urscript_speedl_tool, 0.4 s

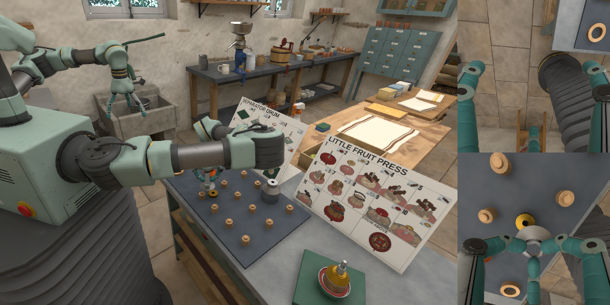R -60 604 693, 0 100 1, -83 0 -56, 22, tips 0 -19 133, 16 10 132, -16 10 132. L -432 424 950, 0 100 0, 96 0 -28, 142, tips 0 82 147, 71 -41 147, -71 -41 147. Base. Camera 1550, 2 55 83, 100 -4 0

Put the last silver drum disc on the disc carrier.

speedl(in_tool([0.221, -0.049, -0.049, -0.01, 0.01, -0.15]), a=5) # right
rq_move(241) # right
set_thumb([0.000, 0.000, 0.000]) # right
set_index([0.000, 0.000, 0.000]) # right
set_middle([0.000, 0.000, 0.000]) # right
speedl(in_tool([0.000, 0.000, 0.000, 0.00, 0.00, 0.00]), a=5) # left
rq_move(0) # left
set_thumb([0.000, 0.000, 0.000]) # left
set_index([0.000, 0.000, 0.000]) # left
set_middle([0.000, 0.000, 0.000]) # left
set_base([0.000, 0.000, 0.000])
